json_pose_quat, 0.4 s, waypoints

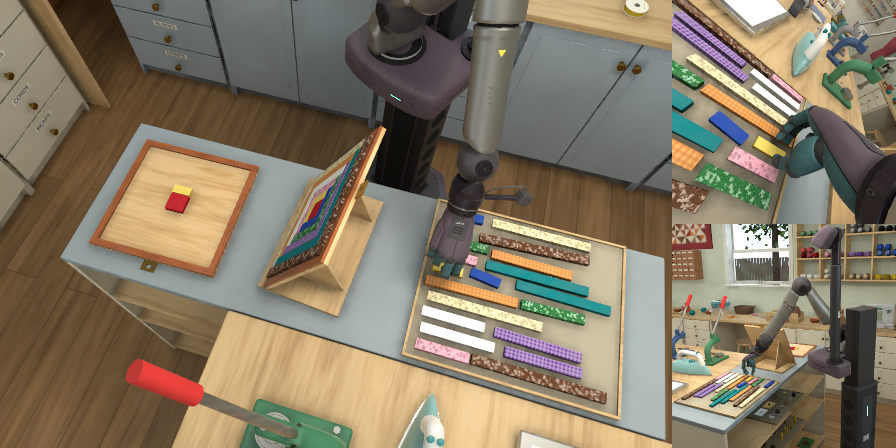R 356 424 934, 0 0 -100, 89 46 0, 21, tips 15 29 125, 23 65 125, 7 65 125, -10 40 66, -21 39 60. Base. Camera 819 525 1894, -33 -31 -89, -70 72 1
{"arm": {"position": [0.356, 0.424, 0.934], "rotation": [0.001, -0.518, -0.855, 0.002], "gripper": 0.021, "thumb": [0.015, 0.029, 0.125], "index": [0.023, 0.065, 0.125], "middle": [0.007, 0.065, 0.125], "ring": [-0.010, 0.040, 0.066], "little": [-0.021, 0.039, 0.060]}, "base": [0.000, 0.000, 0.000]}

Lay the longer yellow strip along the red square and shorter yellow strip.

{"arm": {"position": [0.356, 0.426, 0.914], "gripper": 0.022, "thumb": [0.015, 0.029, 0.124], "index": [0.024, 0.065, 0.125], "little": [-0.021, 0.039, 0.059]}}
